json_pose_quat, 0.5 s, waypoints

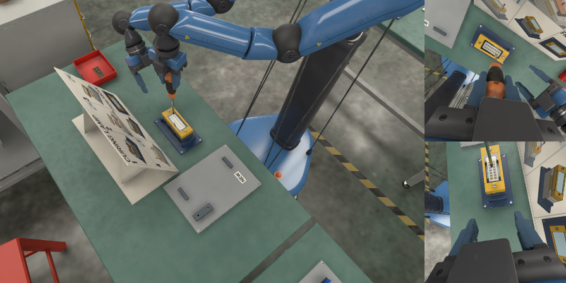R 512 -296 952, 0 57 -82, 100 0 0, 68. L 521 -168 1096, 0 1 -100, 33 -94 -1, 31. Base. Camera 844 347 1824, -35 -34 -88, -76 65 5
{"right": {"position": [0.512, -0.296, 0.952], "rotation": [0.212, -0.675, -0.674, -0.213], "gripper": 0.068}, "left": {"position": [0.521, -0.168, 1.096], "rotation": [0.005, -0.985, -0.170, -0.002], "gripper": 0.031}, "base": [0.000, 0.000, 0.000]}

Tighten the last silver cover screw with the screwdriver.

{"right": {"rotation": [0.211, -0.676, -0.674, -0.212]}, "left": {"position": [0.519, -0.184, 1.095], "rotation": [0.005, -0.936, -0.352, -0.002], "gripper": 0.000}}
